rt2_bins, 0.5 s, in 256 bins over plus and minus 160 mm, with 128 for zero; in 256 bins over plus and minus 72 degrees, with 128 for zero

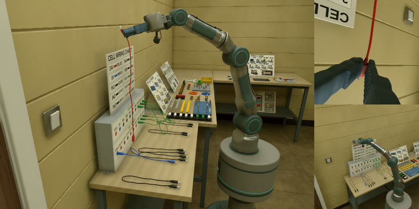R 596 406 666, 78 57 -25, -55 82 17, 8. Base. Camera 125 1365 716, 30 -89 -34, -95 -32 0

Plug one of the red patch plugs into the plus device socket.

0 118 104 128 125 131 125 236 128 128 128
